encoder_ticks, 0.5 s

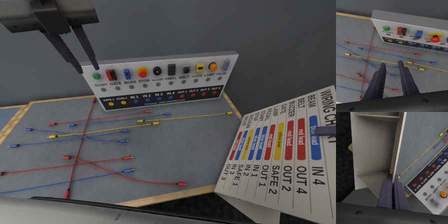R joints 145 110 -110 130 -75 94 61, 340 -368 246, 42 32 -85, 44 75 50, 3. L joints 145 46 -113 114 -72 96 -87, 426 254 345, 32 22 -92, 56 -83 0, 30. Torso joints 383. Base. Head 6 50. Camera 147 8 508, 65 7 -76, 10 -99 0
3693,3300,792,3523,1190,3116,2744,3,3699,2575,766,3339,1230,3139,1060,30,383,0,0,2048,2114,2611

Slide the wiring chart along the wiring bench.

3681,3314,784,3528,1179,3102,2733,0,3699,2575,766,3340,1229,3139,1060,30,383,0,0,2048,2114,2611
